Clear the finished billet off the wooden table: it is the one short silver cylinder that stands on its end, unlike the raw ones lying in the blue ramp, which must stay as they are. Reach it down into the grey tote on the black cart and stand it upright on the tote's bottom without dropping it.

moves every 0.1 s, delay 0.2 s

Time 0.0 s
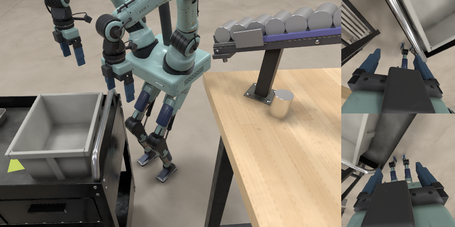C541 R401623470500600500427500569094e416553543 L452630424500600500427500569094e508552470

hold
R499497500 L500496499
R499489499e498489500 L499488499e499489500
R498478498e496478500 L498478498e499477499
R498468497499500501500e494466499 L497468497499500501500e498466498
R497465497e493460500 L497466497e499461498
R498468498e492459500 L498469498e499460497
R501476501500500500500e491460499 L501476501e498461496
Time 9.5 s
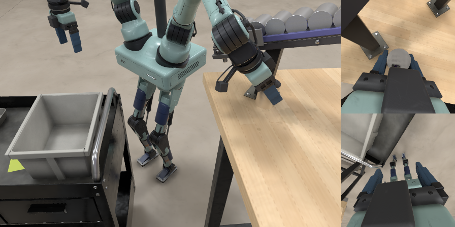C541 R401609470500600500427500569094e413535543 L562602386562578511517500401055e515546452

L422507497500521500500
L420507497500522500500
L419507498500524500500
L418508497500525500500
L418508497500526500500
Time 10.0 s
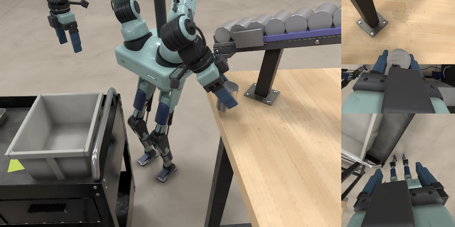C541 R401609470500600500427500569094e413535543 L534605384563578495492500400055e510541458

L418507496500526500500
L418507496500527500500
L418507496500527500500
L419506498501528500500
L419505498500528501500
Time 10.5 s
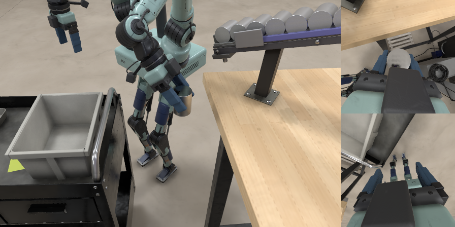C541 R401609470500600500427500569094e413535543 L504608383558577474460500409055e505539460

L419505499500528501500
L418505500500527500500e478505494
L417505500500527500500
L417504500500527500500
L417504500500527500500
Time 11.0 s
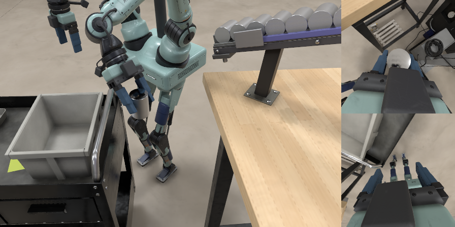C541 R401609470500600500427500569094e413535543 L473611382545578456430500429055e497540460

L416505501500527500500
L415505501500527500500
L415506500500526500500
L416511499500524500500
L419517499500523501500
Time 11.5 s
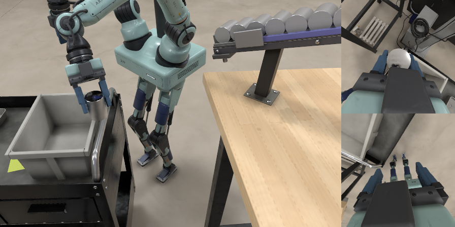C541 R401609470500600500427500569094e412535543 L442613382527578444410500457055e486544457

L425530500500521501500
L434542500499520501500
L448556500499517500500
L462566500499514500500
L478573501500510500500
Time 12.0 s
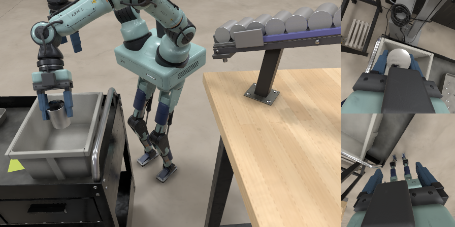C541 R401609470500600500427500569094e412535543 L413622382510578438401500484055e471554454

L490576500e482533488
L497574500
L500570500
L501557500
L501544501
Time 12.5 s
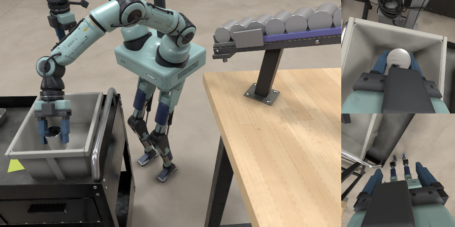C541 R401609470500600500428500569094e413535543 L405649381503578437400500495055e462566450

L502532501
L502523501
L502518501
L501514501
hold
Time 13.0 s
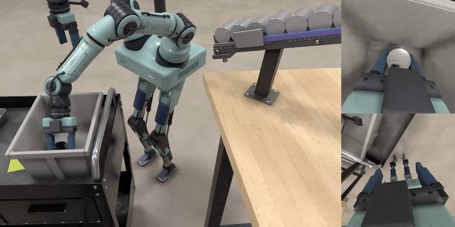C541 R401609470500600500427500569094e413535543 L405665382503578437400500495055e457575448

L500504500
hold
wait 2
L501502500500500500539
hold
L500502500
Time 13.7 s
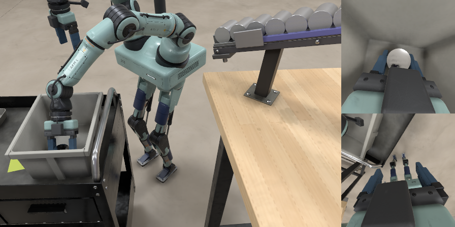C541 R401609470500600500427500569094e413535543 L406667382503578437400500495055e456577448

hold
L500495500
L500484499
L500469499
L500453500
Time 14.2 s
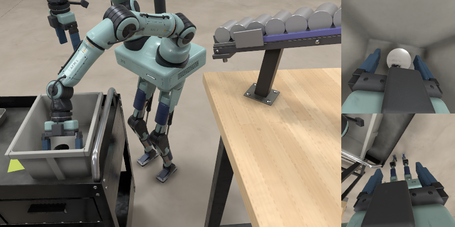C541 R401609470500600500427500569094e413535543 L406668382503578437400500495094e456577448

L500441500
L500433501
L500430501e520468506
L500430502
L501435501
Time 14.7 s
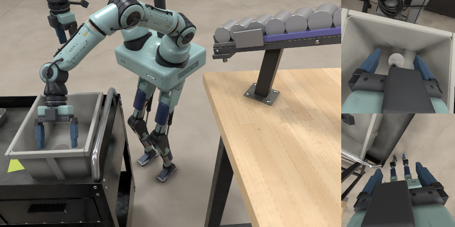C541 R401609470500600500427500569094e413535543 L406649382503578437400500495094e461568450

L501445500
L500459500
hold
L500488500
hold
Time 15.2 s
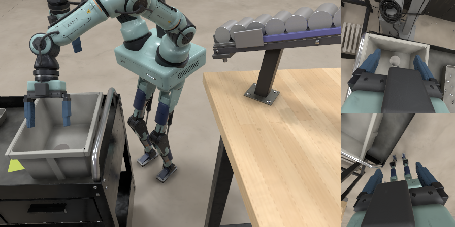C541 R401609470500600500427500569094e412535543 L406627382503578437400500495094e467558452

hold
hold
hold
hold
hold
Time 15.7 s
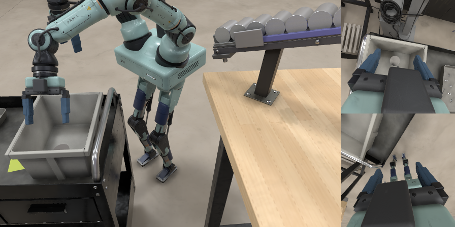C541 R401609470500600500427500569094e412535543 L406625382503578437400500495094e467558453

hold
hold
hold
hold
hold
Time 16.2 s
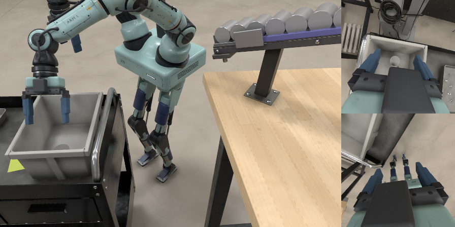C541 R401609470500600500427500569094e412535543 L406625382503578437400500495094e467558453

done
